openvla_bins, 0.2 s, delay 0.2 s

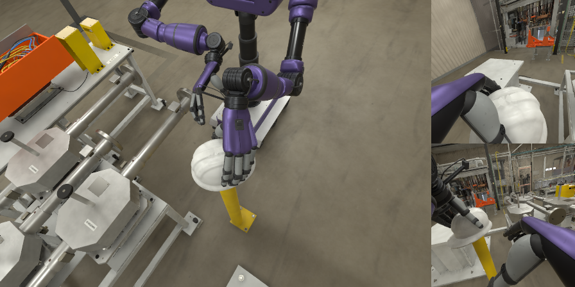R 15 -161 1148, 45 87 22, -85 49 -20, 168, tips 26 -18 216, 37 182 218, 7 183 219, -22 184 213, -49 181 180. L 22 74 949, -23 60 77, -25 -80 55, 168, tips 22 44 205, 37 -178 219, 7 -179 220, -22 -173 213, -48 -166 187. Camera 1921, -15 -52 -84

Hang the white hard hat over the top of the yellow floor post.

128 128 128 128 128 128 255 128 128 128 128 128 128 128 128 128 128 128 128 128 128 128 125 119 115 128 128 128 255 128 128 128 128 128 128 128 128 128 128 128 128 128 128 128
